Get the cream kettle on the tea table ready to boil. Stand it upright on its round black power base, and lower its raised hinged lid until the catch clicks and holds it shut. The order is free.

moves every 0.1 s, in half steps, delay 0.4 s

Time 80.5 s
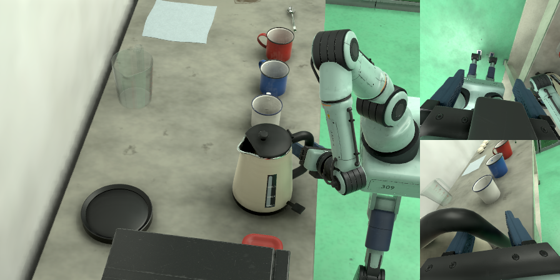C545 R563826577464540585591537521056e572740565 L638763501500600500401500514094e690730548

R498488499
R500484500498500508492
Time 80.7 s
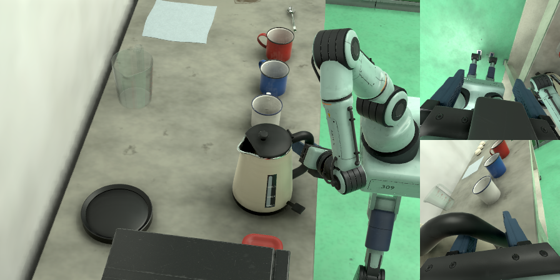C545 R563826577464540585589543517048e572739566 L638763501500600500401500514094e690730548

R500476500499500511500
R500470500500500512500
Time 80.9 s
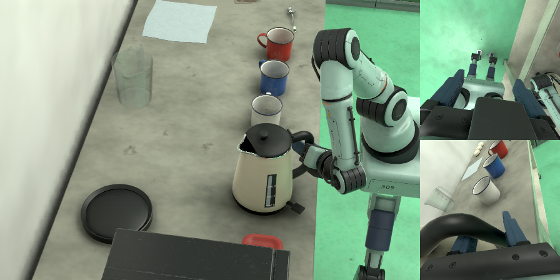C545 R563826577465539585588545515047e572740566 L638763501500600500401500514094e690730548

R501464498499500513500
R502458497500500516500
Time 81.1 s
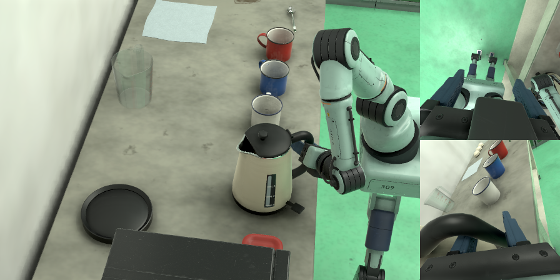C545 R563825577466539585588545515047e572739566 L638763501500600500401500514094e690730548

R500460496
R500466496498500515500
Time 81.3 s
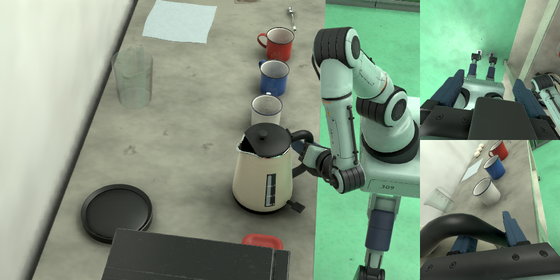C545 R563824577466539586589544515047e573739566 L638763501500600500401500514094e690730548

R499476497
hold
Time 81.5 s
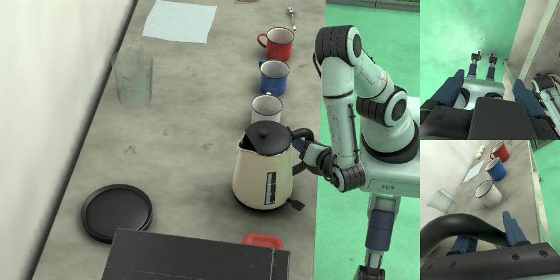C545 R563823577466538586588544516047e573738567 L638763501500600500401500514094e690730548

hold
R501494498496500511500
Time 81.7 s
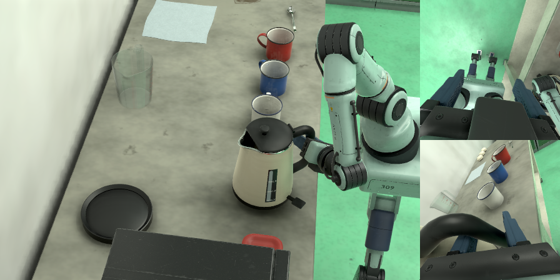C545 R563819577465536586587546516047e575737568 L638763501500600500401500514094e690730548

R501496498493500512500
R501496498493500512500
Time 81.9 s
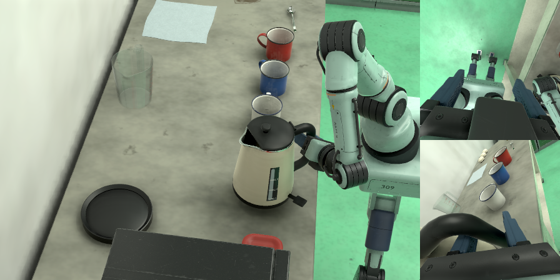C545 R563818577465535587587547516047e575736569 L638763501500600500401500514094e690730548

hold
hold
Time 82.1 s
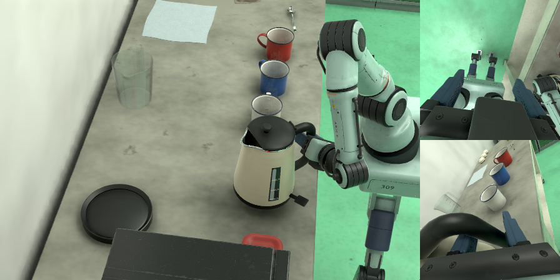C545 R563817577464535587587547517047e576736569 L638763501500600500401500514094e690730548

R499484497
R497472498
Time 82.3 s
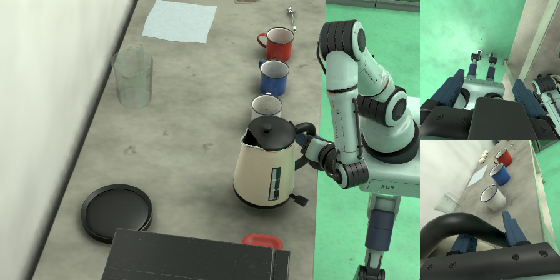C545 R563817577464534587586548517047e575736569 L638763501500600500401500514094e690730548

R482460495495498509500
R463456493
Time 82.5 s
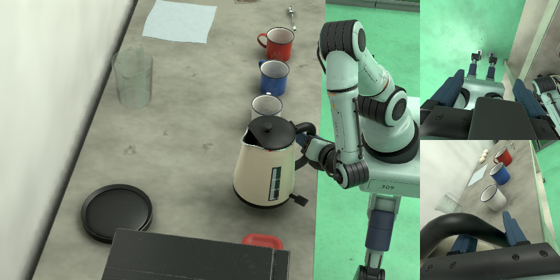C545 R563817577464535587586548517047e576736569 L638763501500600500401500514094e690730548

R439460490495496509500
R417468487
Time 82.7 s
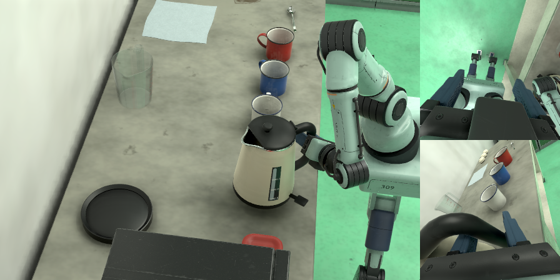C545 R563817577464535587586548517047e576736569 L638763501500600500401500514094e690730548

R400476482495494509500
R387482477
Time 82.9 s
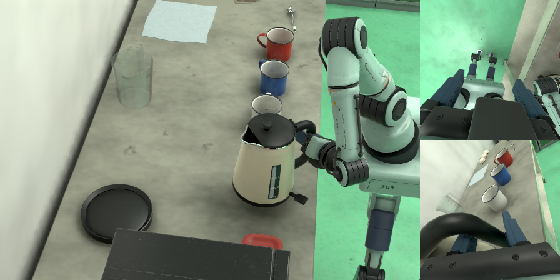C545 R563815576464535587586548517047e577735571 L638763501500600500401500514094e690730548

R379488475494494510500
R372490473496494511500
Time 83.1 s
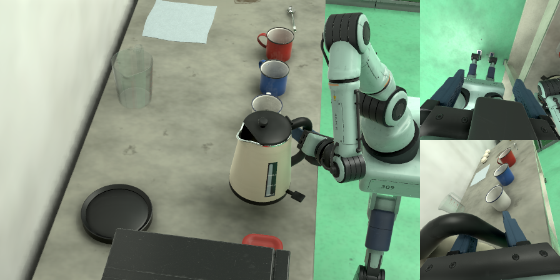C545 R559812576463535586586548517047e578733573 L638763501500600500401500514094e690730548

R368492473496494511500e457530487
R365494474494494510500e452536487
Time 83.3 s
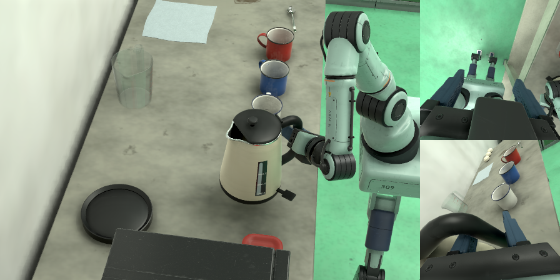C545 R554810575463535586586547518047e578733574 L638763501500600500401500514094e690730548

R365494474494494510500e452538487
R364494476494494510500e456540484
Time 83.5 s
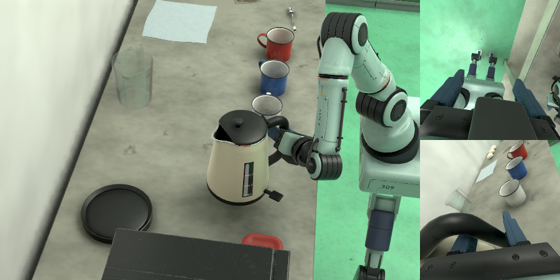C545 R545809574462535586586547519047e576734573 L638763501500600500401500514094e690730548

R367494475494494510500e456544480
R368492473494494510500e457546478
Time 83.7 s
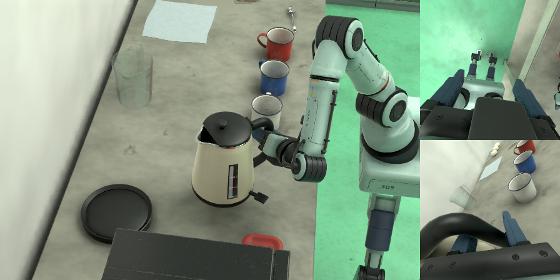C545 R533809571461534585586547520047e573736572 L638763501500600500401500514094e690730548

R370490470494492510500
R371490468
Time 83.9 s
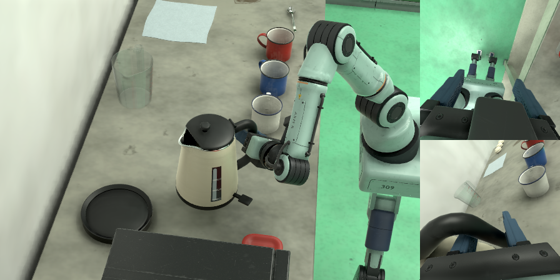C545 R525809570460534585586547521047e569739571 L638763501500600500401500514094e690730548

R371492468493492512500
R370494470
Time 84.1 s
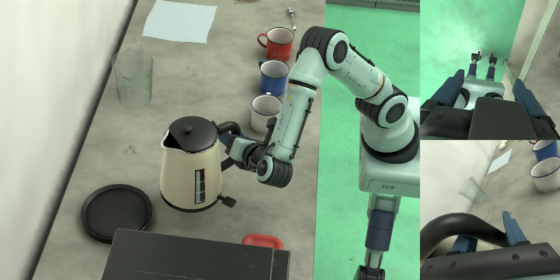C545 R512809568459534585585547522047e565743570 L638763501500600500401500514094e690730548

R378494472493494512500
R388494475494494510500
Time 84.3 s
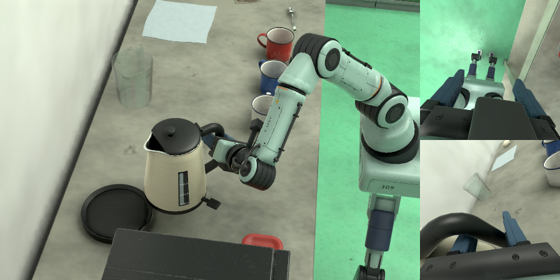C545 R505809567459534584585547523047e562747568 L638763501500600500401500514094e690730548

R403498480494492510500
R420504482
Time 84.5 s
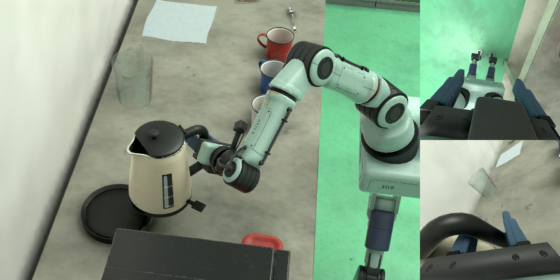C545 R495809565457534584585547524047e558751566 L638763501500600500401500514094e690730548

R441510487
R458514490
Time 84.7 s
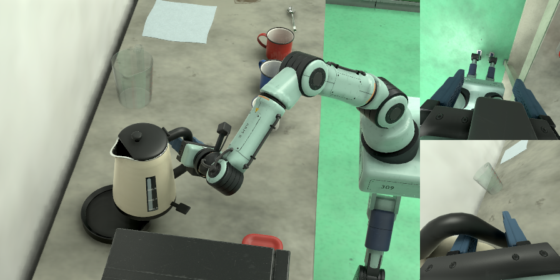C545 R483809562456534583585547525047e555757563 L637763501500600500401500514094e690730548

R474510492494496510500
hold
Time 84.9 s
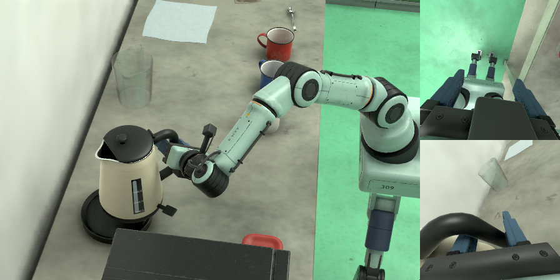C545 R475810561456534583585547526047e552763561 L637763501500600500401500514094e690730548

hold
hold
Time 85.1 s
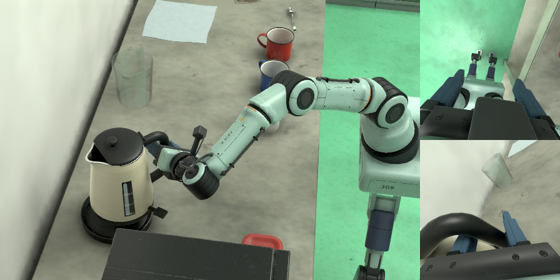C545 R470811560454534582584547527047e550768560 L637763501500600500401500514094e690730548

hold
hold
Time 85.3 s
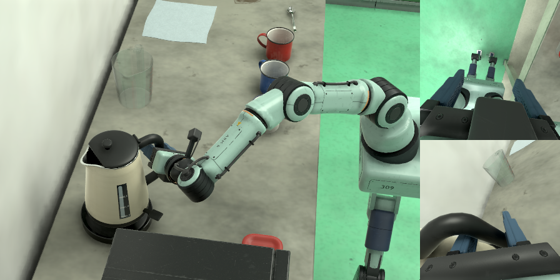C545 R467813560454534582584547528047e549771559 L637763501500600500401500514094e690730548

hold
hold
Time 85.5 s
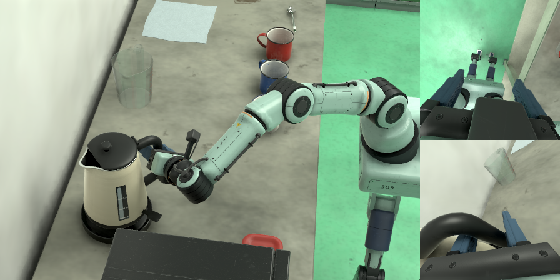C545 R467813559453534581583547529047e549771559 L637763501500600500401500514094e690730548

R499490497
hold
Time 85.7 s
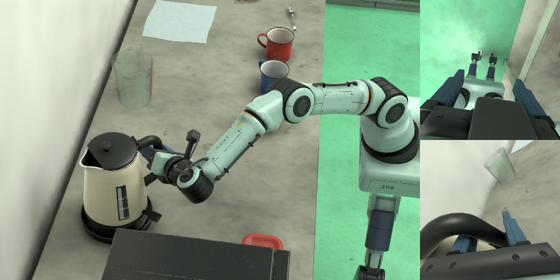C545 R467813559453534581583547529047e549771559 L637763501500600500401500514094e690730548

hold
hold
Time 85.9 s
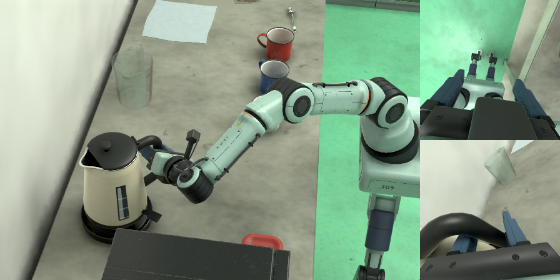C545 R467813559453534581583547529047e549771559 L637763501500600500401500514094e690730548

hold
R501498498492500509500
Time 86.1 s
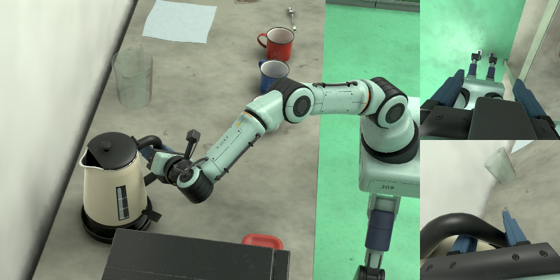C545 R466813559453534581583547529047e549771559 L637763501500600500401500514094e690730548

R500504500
R500510500491500511500
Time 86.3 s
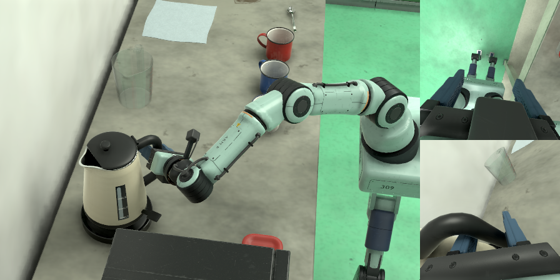C545 R466813559453534581583548529047e549771559 L637763501500600500401500514094e690730548

R500514500
R500514500
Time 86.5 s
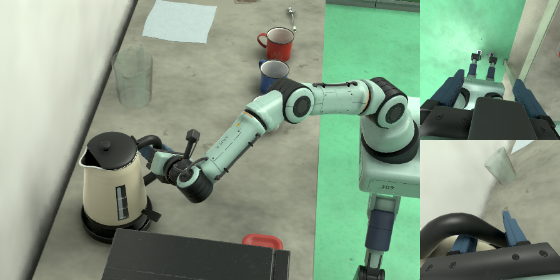C545 R466813559453534581583548529047e549771558 L637763501500600500401500514094e690730548

R501516498492500509500
R501516498
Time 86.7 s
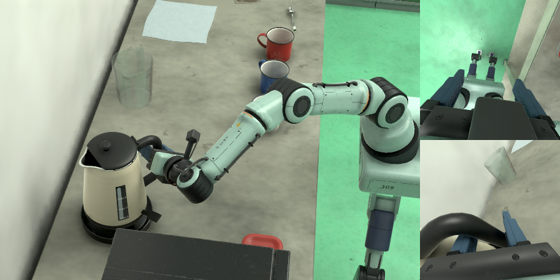C545 R466814559452534581583548529047e549771559 L637763501500600500401500514094e690730548

R501518498
R501518498
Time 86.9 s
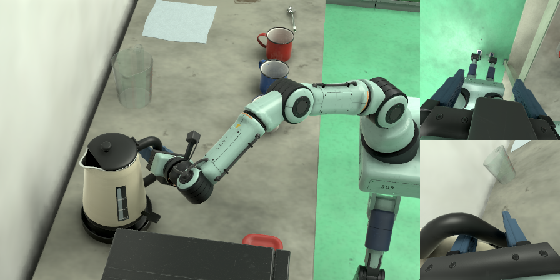C545 R466815560452534581583549528047e549772559 L637763501500600500401500514094e690730548

R501514498
R499508497
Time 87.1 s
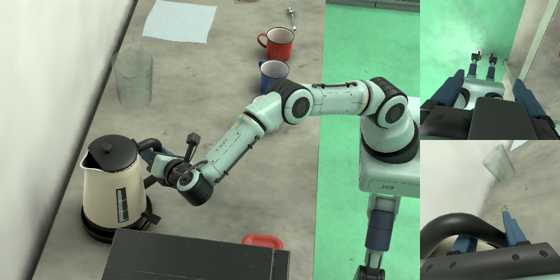C545 R466816560452534581583549528047e548772559 L637763501500600500401500514094e690730548

hold
hold
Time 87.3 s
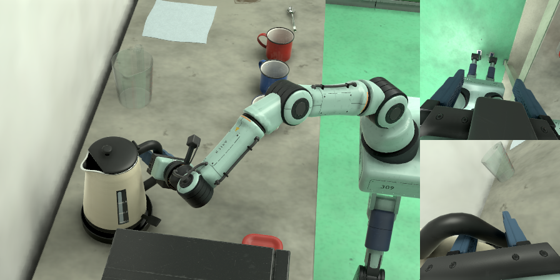C545 R466819560452534581582549528047e548773558 L637763501500600500401500514094e690730548

R502494497
hold
